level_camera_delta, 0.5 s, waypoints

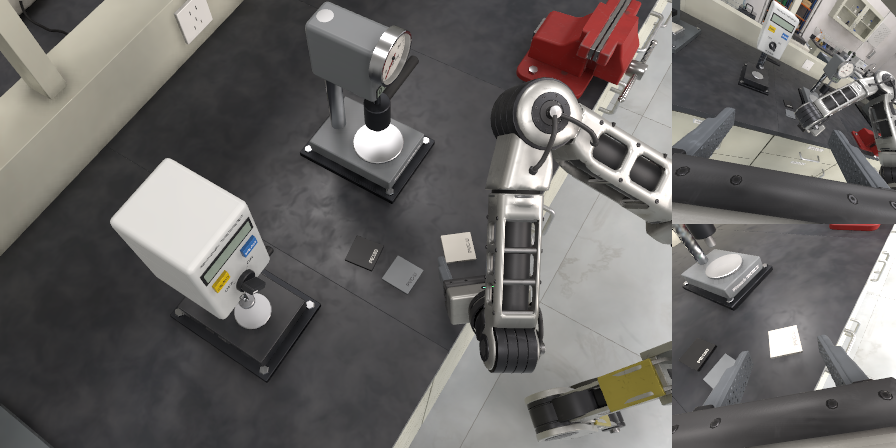R 139 893 384, -9 57 82, 99 0 11, 76. L 211 681 -3, -62 28 73, 67 -29 68, 110. Camera 953, -7 89 46, 100 8 0

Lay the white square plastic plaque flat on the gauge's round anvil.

R494544534500500500500 L500500500
